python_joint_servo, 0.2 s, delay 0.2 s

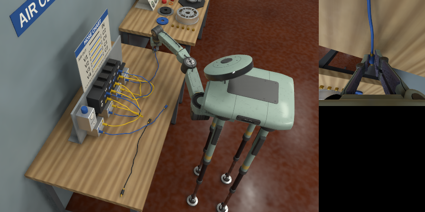R joints 71 99 -82 40 79 -87 35, 694 -602 50, 12 -29 -95, 91 41 -1, 15. Torso joints 579. Base. Camera 216 1169 1528, 15 -63 -76, -96 -28 4
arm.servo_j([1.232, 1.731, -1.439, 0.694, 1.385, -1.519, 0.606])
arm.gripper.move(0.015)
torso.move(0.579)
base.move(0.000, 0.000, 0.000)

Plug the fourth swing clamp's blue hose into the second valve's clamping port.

arm.servo_j([1.362, 1.820, -1.393, 1.038, 1.489, -1.609, 0.700])
arm.gripper.move(0.000)
